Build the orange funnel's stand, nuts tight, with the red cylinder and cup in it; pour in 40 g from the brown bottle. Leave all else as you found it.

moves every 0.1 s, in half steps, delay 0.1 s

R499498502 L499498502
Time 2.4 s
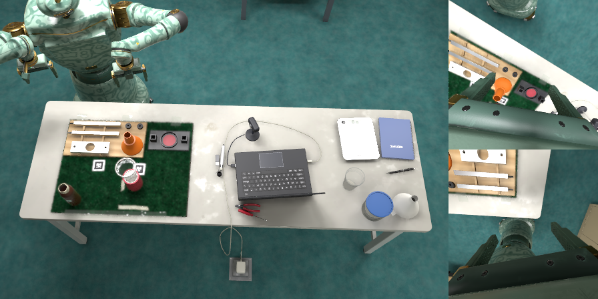C565 R301882514500600500403500475110e233848500 L396884512500600499597501526110e446845563

R499496502 L499494502
R499486502e498484508 L499486502e496480507
R500476504e495470513 L500476504e494464515
R499466506498500499500e495460518 L499464506498500499500e491454516
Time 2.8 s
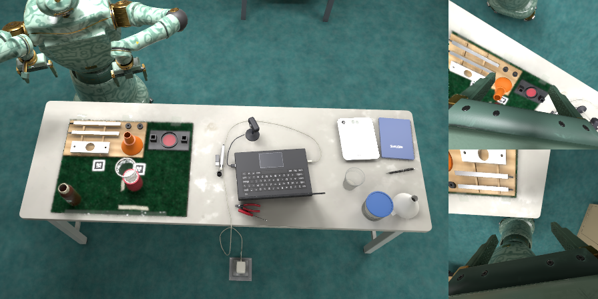C565 R301880514500600500403500475110e232846501 L396882512499600499597501526110e446843563

R500458504e494452519 L498456503e488448516
R499450502e494448522 L499448502e487442515
R499448502e497448521 L501448503e487446515
R501456503e497454517 L501458503e490454513
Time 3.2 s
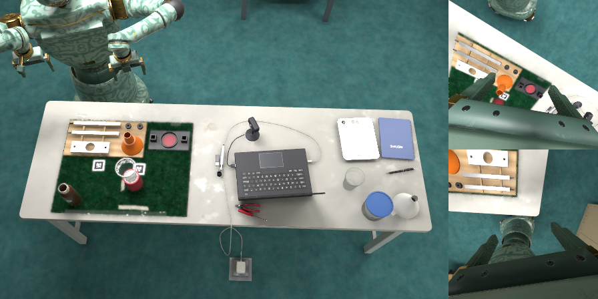C565 R300870514501600500403501475110e231836505 L396872513500600499597501526110e443832567

R501462503e497458517 L499462502e491458511
R500464500e496460516 L500462500e491458511
R499464502e497460514 L500464500e492460509
R499456502e497454517 L500458500e491454511
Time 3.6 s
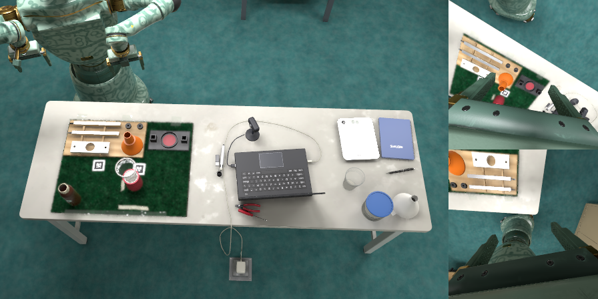C565 R300860515501600500403501475110e230824510 L396862513500600499597501526110e441819570

R499454502e497450517 L499454502e489450512
R501456503e497450517 L499456502e490452510
R500458500e498452515 L500458500e490454510
R501456498e498452515 L500458500e490454510
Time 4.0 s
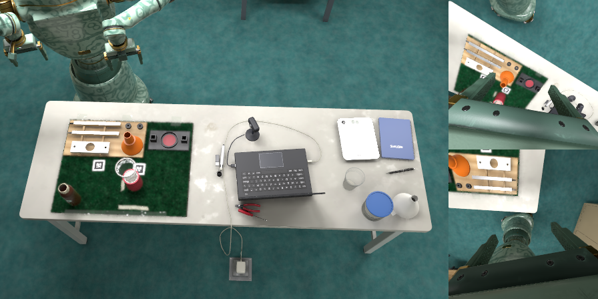C565 R300851515501600500403500475110e230816513 L395854513500600499597501526110e439811571

R500458500e498454515 L499458502e491456509
R501460503e499456513 L499460502e491458509
R500460500e499458513 L500460500e492460507
R500462500e499458513 L501462498e492460507
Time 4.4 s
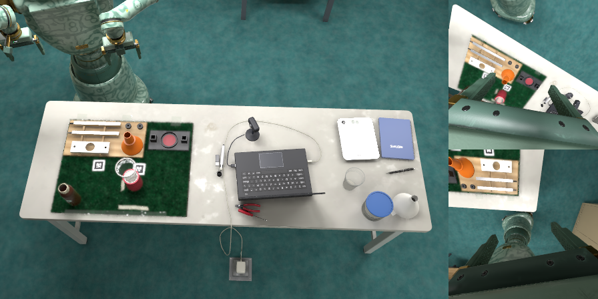C565 R300841514501600499403500475110e230803517 L395844513500600499597501526110e436799573

R500464500e500458512 L500464500e492460507
R500462500e500458512 L500462500e492460507
R500462500500500500500e500458512 L502462501e493460505
R500464500e500458512 L500466500e493462505
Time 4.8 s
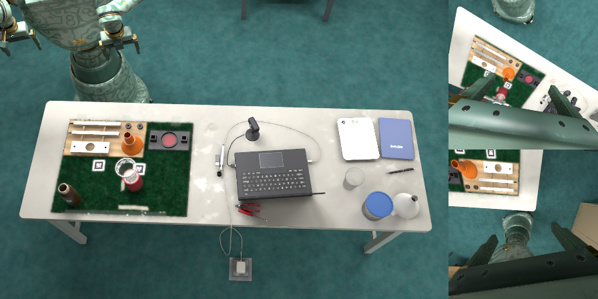C565 R300833514500600500403500475110e230794520 L396835513500600499597501526110e434790575

R500472500e500464509 L500472500e494466503
R500482500e499474506 L500482500e496474503
R501492498e501486503 L500492500
hold
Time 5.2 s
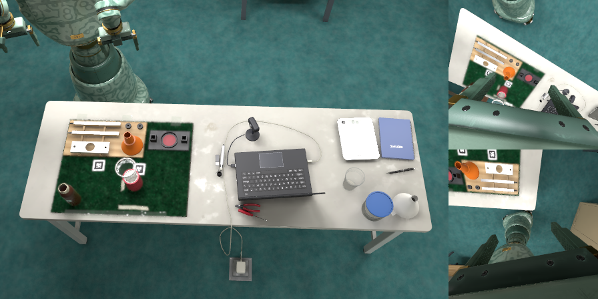C565 R300829514500600500403500475110e230789521 L396832512500600499597501526110e433785575

hold
L500498500500500500500
hold
hold
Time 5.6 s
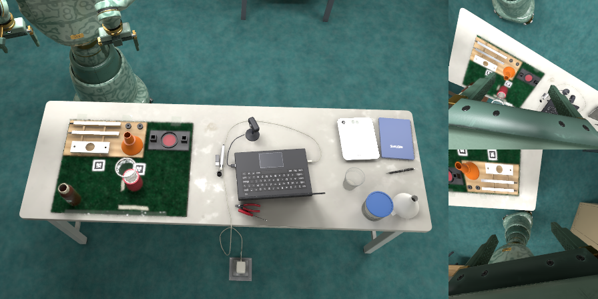C565 R301829514500600500403500475110e230788521 L396832512500600499597501526110e433785575

B501502501
B504506502
R502498501502500501500 L502498501 B507510504
B510515506
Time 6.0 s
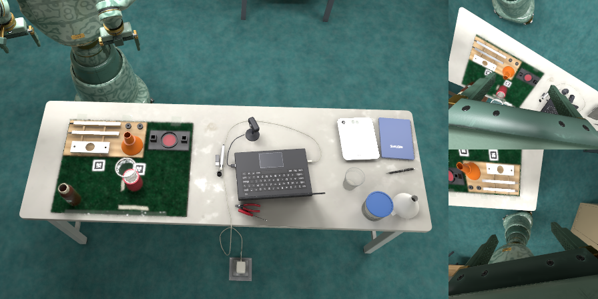C565 R302829513501600500403500474110e231788520 L398832512500600499597500526110e434785575

B512519507
B515523509
B517526510
B519530511
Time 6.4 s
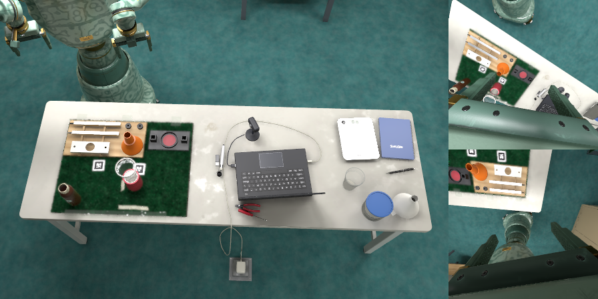C565 R318829509500600500404500472110e247788514 L413832511500600499596500529110e448785574

B522533513
B523535514
B524537514
B525538515
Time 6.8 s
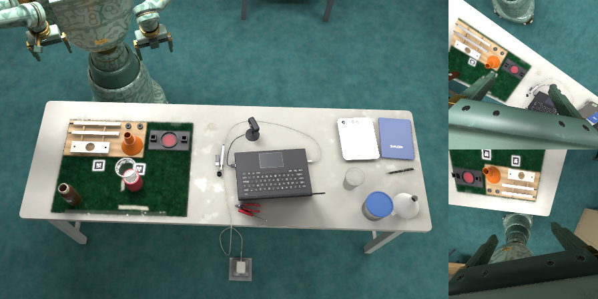C565 R337829504500600500405500468110e263788508 L432832509500600499595501532110e462785574

B525538515
B525539515
B525539515
B524538514
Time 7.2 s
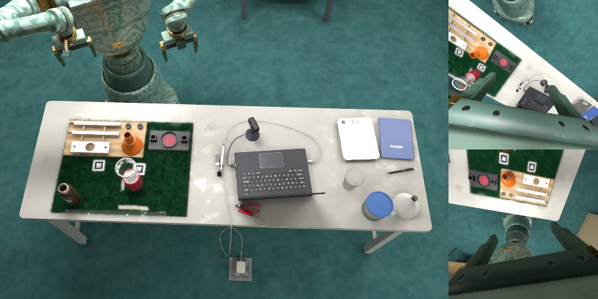C565 R361829499500600500407500464110e287788499 L456832509500600499593501537110e483785575

B523536514
B522534513
B521532512
B519529511
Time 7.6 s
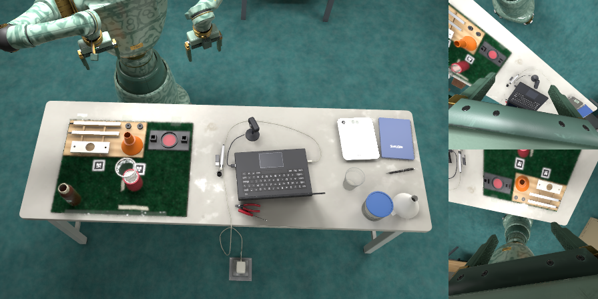C565 R387829495500600500408500460110e316788491 L481832509500600499591501541110e507785577

B517525510
B514521509
B511517507
B509513505
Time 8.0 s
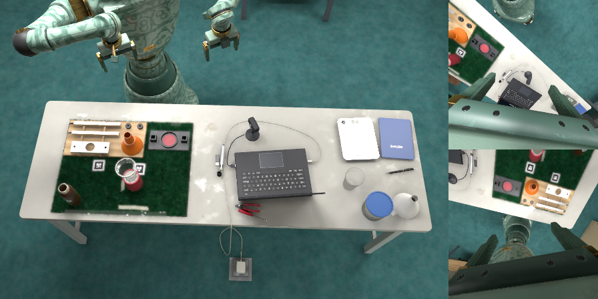C565 R401829494500600500410500457110e330788488 L495832510500600499590501543110e519785579

B506509503
hold
hold
hold
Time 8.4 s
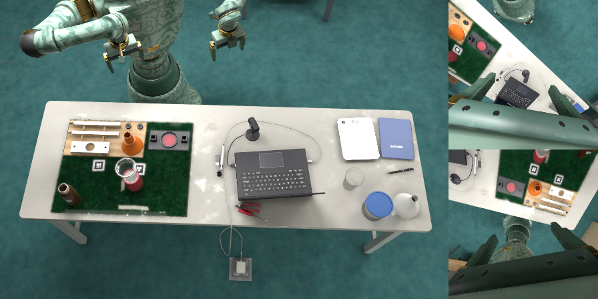C565 R404829493500600500410500457110e333788487 L498832510500600499590501544110e522785579

hold
hold
hold
hold
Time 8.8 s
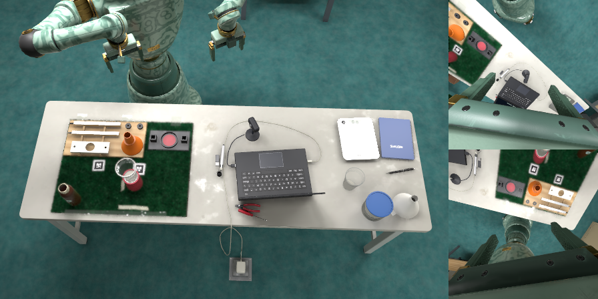C565 R404829493500600500410500457110e333788487 L498832510500600499590501544110e522785579

R494520485497498494500 L510510494484508496500
R494542467493498484500 L527526485467518489500
R491564451488496477500 L540540479454528483500
R488578440485494473500 L549544475445536476500
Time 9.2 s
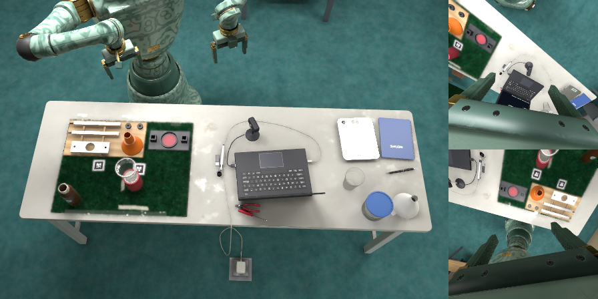C565 R403836488508600497411505455110e329792486 L502836508505598483594502535110e526789583

R485584437484494471500 L550542476442542468500
R485582437483492472497 L548538479447544463500
R485584437482492474500 L548536484454544456500
R485584437482492474500 L546534487459544450500
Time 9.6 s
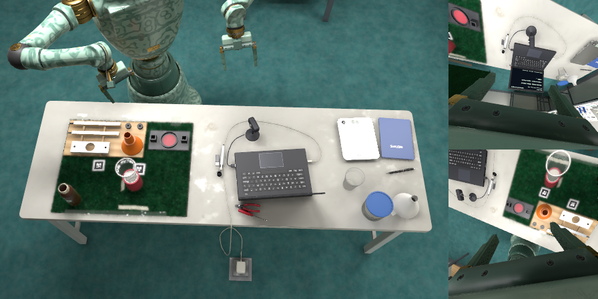C565 R399857473530594485417518448107e311812490 L514846502517577439598481503110e536810601

R482584437480492475500 L540528490467544445500
R482584437479492477500 L533526494472542440500
R481584439479490477500 L525524496475540438500
R481586439478490478497 L519524499479540435500
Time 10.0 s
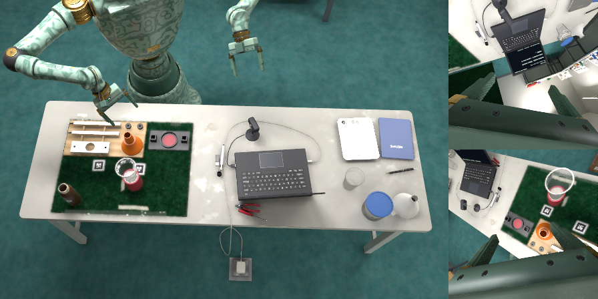C565 R395876459547584474424524439107e301823496 L522852500522552418578439483110e537820612

R482586437475492479500 L511522501483538433500
R484586438475492479500 L503520504483534433500
R481586439472492480500 L494520506484534434500
R480586441469492482500 L486520508485534432500
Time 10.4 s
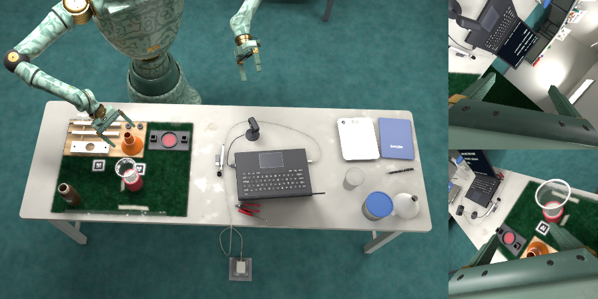C565 R391895446561570464433522429104e299831499 L523857500519530406531408477110e537825619

R482586442468492484500 L478522511486532430500e498512512
R483588440468492484500 L470524513486532430500e497514510
R481588439466494483500 L463524513484534431500e497520510
R480584441465494485500 L458528518483534433500
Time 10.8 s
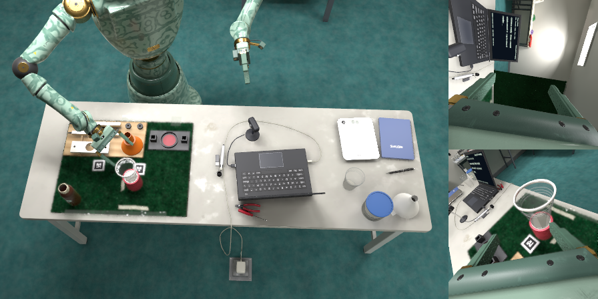C565 R388914433571552453440511421104e304843498 L517862503506512401475404487110e536829621

R482572451469496490500 L452528524483536433500
R487554465475498491500 L449530526482536435500
R494530483487502495500 L444534530479538435500
L440536533476538436500
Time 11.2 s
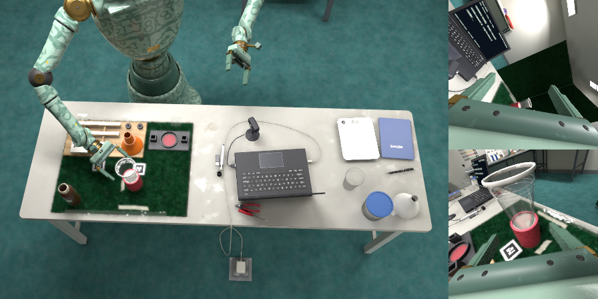C565 R385926426576539448443500418104e312856498 L506870509482500402431429512110e535833623

R499500497 L438536536475540438500
L439538539472542440500e502506480
L440538542470546444500
L443536544470546447500
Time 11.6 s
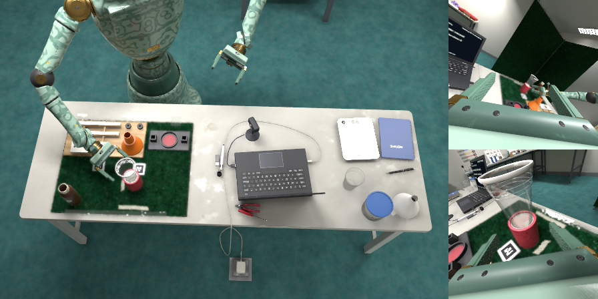C565 R385926426575539447442500418104e312856499 L493878517452495412417471547110e536835619

L453530538473538458500
L465520529478530469500
L480510516489518482500
L494502503497506494500
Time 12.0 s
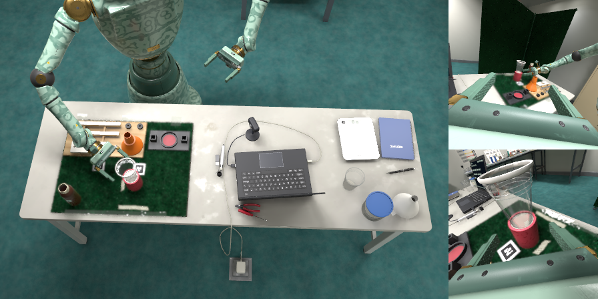C565 R385926426575539447442500418104e313856499 L485884524433497425425500567110e536836616

hold
L500498500
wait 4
L500498500
hold
L499498502
hold
R494492503509504496500
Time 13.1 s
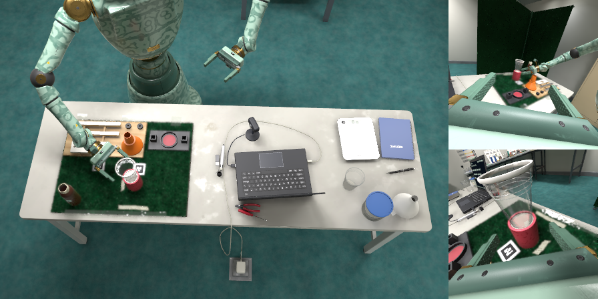C565 R385926426575539447442500418104e313856499 L485884524433497426426500567110e536836616

R481478510526516490500
R466462515547528483500
R456450521563536473500
R453442526572540465500
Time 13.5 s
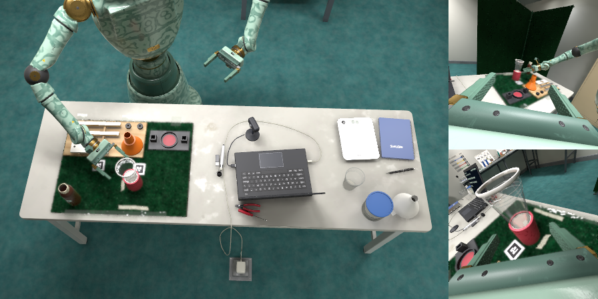C565 R379921428571545446432527432104e303847500 L485884524433497426426500567110e536836616

R457442528575542460500
R462444527574542454500
R467446525570542450500
R472448526565542445500
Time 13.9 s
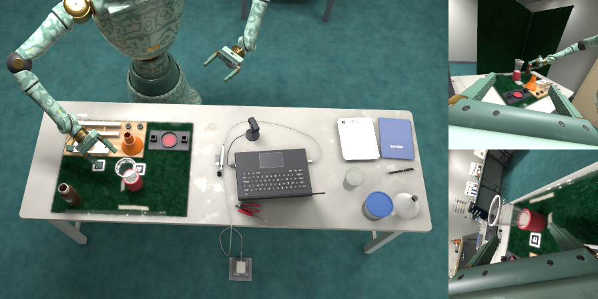C565 R370908434570551450435574484104e295831503 L485884524433497426426500567110e536836616

R476448526563542441500
R480450523560542438500
R486452522557542436500
R490454517553544434500
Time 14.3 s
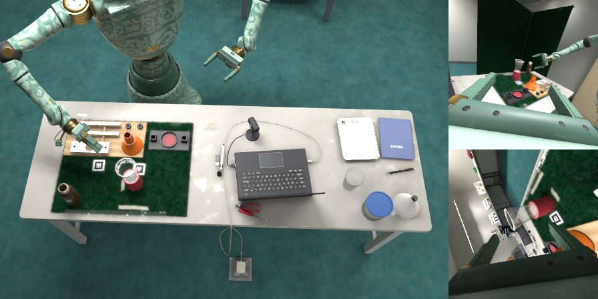C565 R365897439575541448478589540104e288827510 L485884524433497426426500567110e536836616

R491456516550544432500
R494460515545546431500
R495464513544546430500
R498468512542546429500
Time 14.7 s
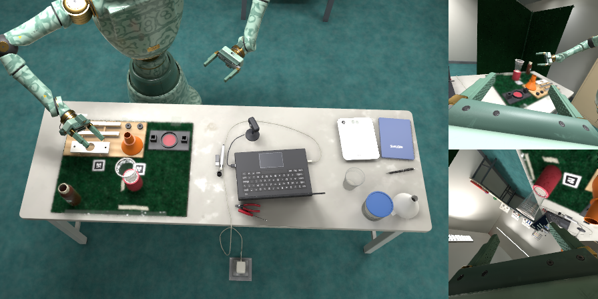C565 R364888442571524434540563566104e285826515 L485884524433497426426500567110e536836616

R500472512540548428500
R503476511538548428500
R504482509537548427500
R507488508534548423500e527520465
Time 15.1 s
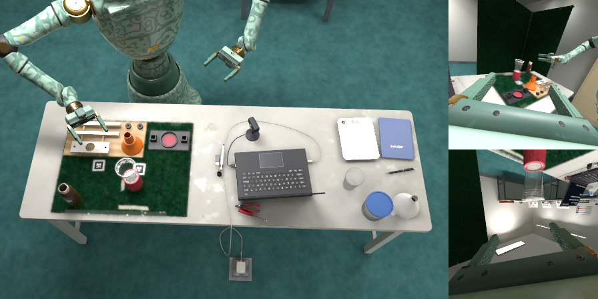C565 R364882445553511416584508554104e286828513 L485884524433497426426500567110e536836616

R508492507531548424500e535524458
R511494504527548423500
R515500506525548422500
R518506505523548419500
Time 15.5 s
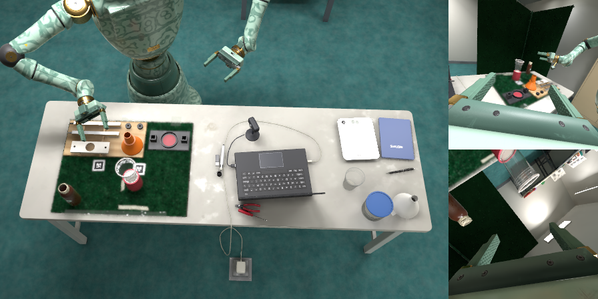C565 R366880446525508404583447517104e295835504 L485884524433497426426500567110e536836616

R520510505520548419500
R524516502516546418500
R528520500512546417500e564574483
R531526497509548415500e568580493
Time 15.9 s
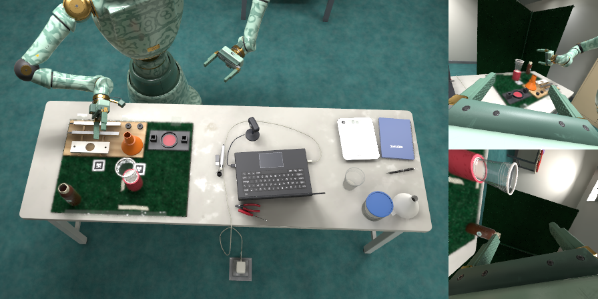C565 R370883447497514401536408486104e307850499 L485884524433497426426500567110e536836616

R535532495504548415500e569586504
R536540493500546415500e572586515
R538546489497546416500
R541552484492546415500
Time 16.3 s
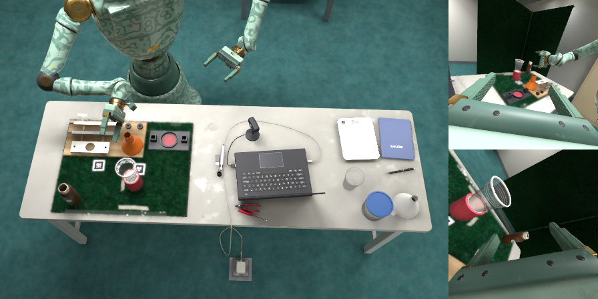C565 R377890446478523405476405482104e318864500 L485884524433497426426500567110e536836616

R546560480489546418500
R551570474484544418500e588548522
R553578468481542420500e590532516
R553582463478540425500e590522511
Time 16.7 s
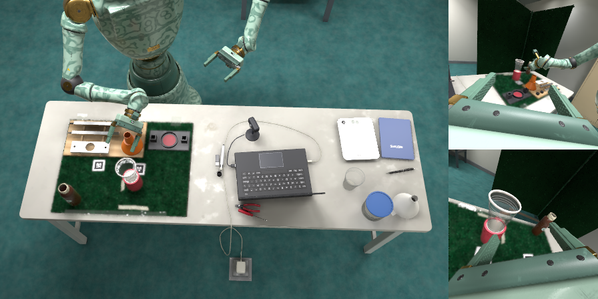C565 R388906440463535414418445513104e342880507 L485884524433497426426500567110e536835616

R552584460476536432500
R545574461478528444500
R535558467482520458500
R523536479488510473500
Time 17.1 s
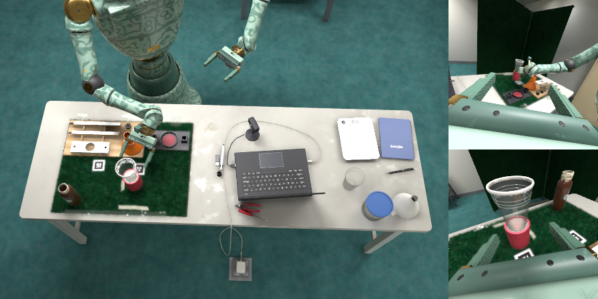C565 R397922433458538418409487540104e357881508 L485884524433497426426500567110e536836616

R512514491
hold
hold
hold
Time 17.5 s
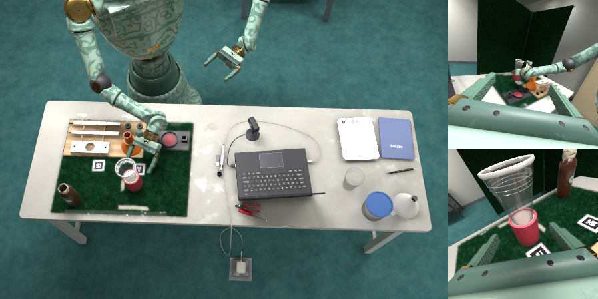C565 R400927430459539418411500545104e363881509 L485884524433497426426500567110e536836616

hold
hold
R499496497
hold
R500498500
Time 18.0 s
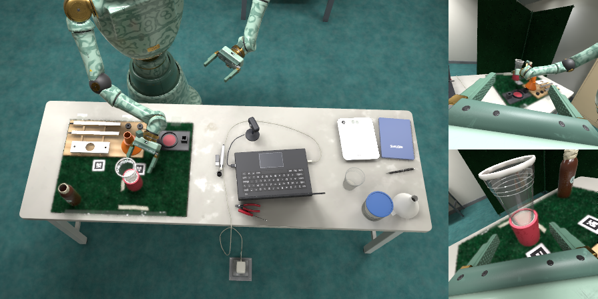C565 R400926430459539417410500544104e363880508 L485884524433497426426500567110e536836616

hold
hold
R489506487
R479514472500500500485
R471524454
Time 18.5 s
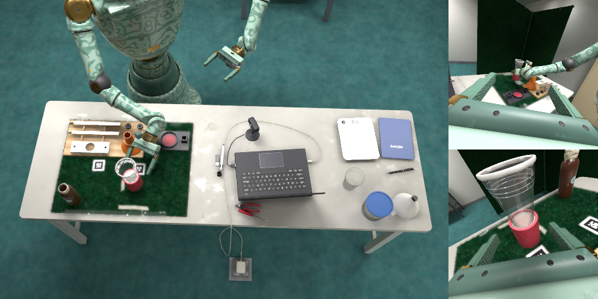C565 R398928426459539417410500544102e363879507 L485884524433497426426500567110e536836616

R470530444500500500485
R474522449
R483516465
R493508484
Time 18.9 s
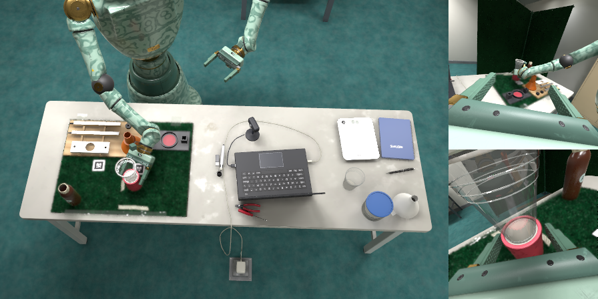C565 R392933416459538417411500545087e369875504 L485884524433497426426500567110e536836616

hold
hold
R500500500501500498460
R500498500500500500460
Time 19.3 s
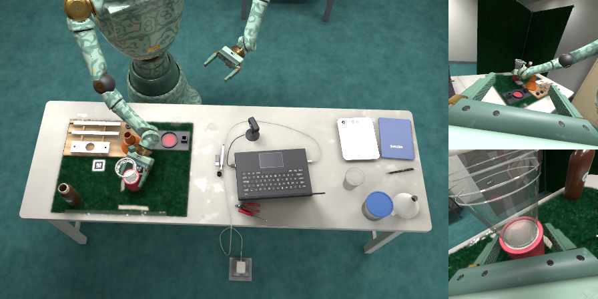C565 R392933415459539417410500545075e369875504 L485884524433497426426500567110e536836616

R500498500500500500460
R500498500500500500490
R500498500500500500490
R499498502500500500490
hold
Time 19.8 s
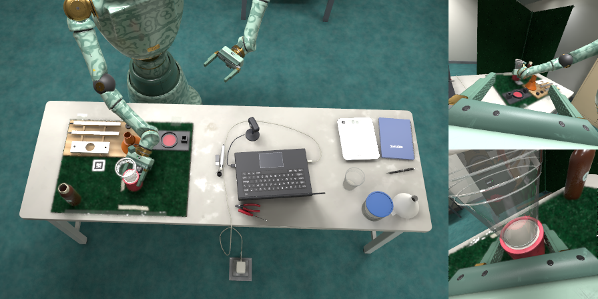C565 R392933415459539418410500544071e369875504 L485884524433497426426500567110e536836616

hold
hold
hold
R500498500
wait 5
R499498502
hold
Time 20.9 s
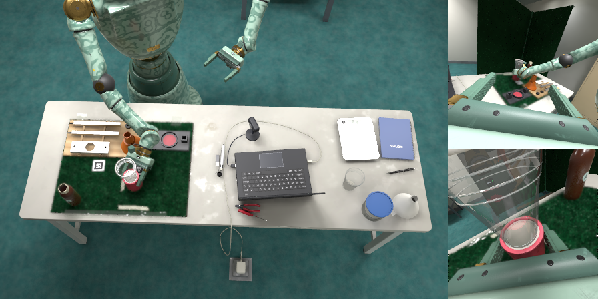C565 R392933415459539418410500545071e369875504 L485884524433497426426500567110e536836616

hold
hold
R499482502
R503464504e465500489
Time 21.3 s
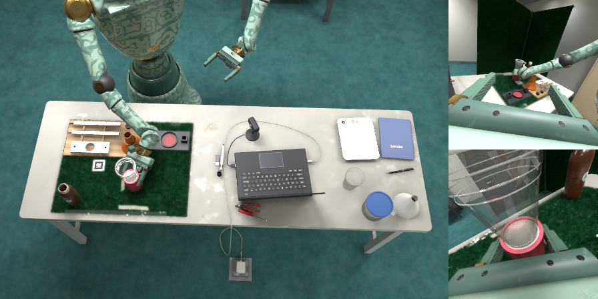C565 R392932416459539418410500544071e367875503 L485884524433497426426500567110e536836616

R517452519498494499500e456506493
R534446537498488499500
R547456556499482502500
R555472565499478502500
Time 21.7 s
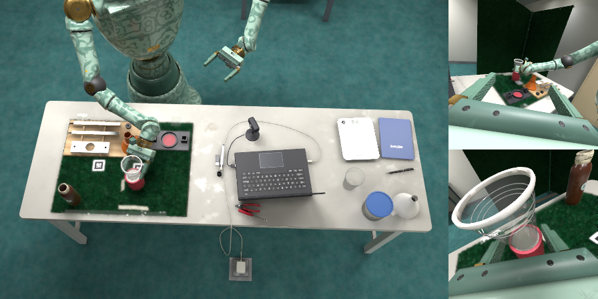C565 R397923421465539415408500539072e359877503 L485884524433497426426500567110e536835616

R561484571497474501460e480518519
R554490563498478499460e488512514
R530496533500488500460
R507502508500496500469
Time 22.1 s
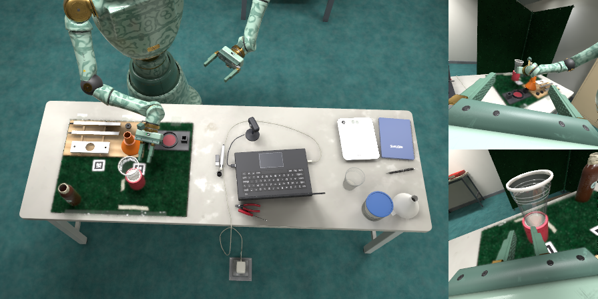C565 R409920435480539410402500522021e354880507 L485884524433497426426500567110e536836616

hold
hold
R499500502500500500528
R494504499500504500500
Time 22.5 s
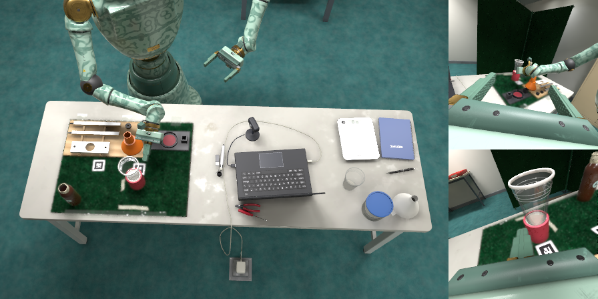C565 R409920435480539410402500522000e354881507 L485884524433497426426500567110e536835616

R489508496500510500540
R487510495500512500527
R489510496500512500534
R487510495500512500500
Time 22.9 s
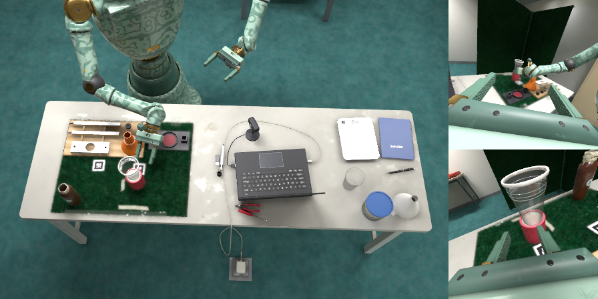C565 R407922434474539412404500529070e356881508 L485884524433497426426500567110e536835616

R485512494500514500520
R480518491500518500500
R477522492502522501500
R484514496502516501500
